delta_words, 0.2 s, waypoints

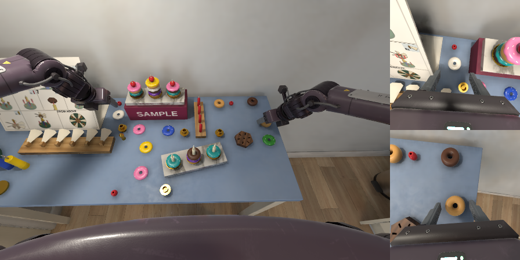R 325 602 456, -10 91 41, 97 0 25, 68. L -364 509 462, -2 90 43, 100 0 6, 70. Base. Head -2 56. Camera 632, 0 83 55, 100 0 0

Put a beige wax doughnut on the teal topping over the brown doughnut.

R left 1 down 10 tipaway 0 L right 0 B500500500
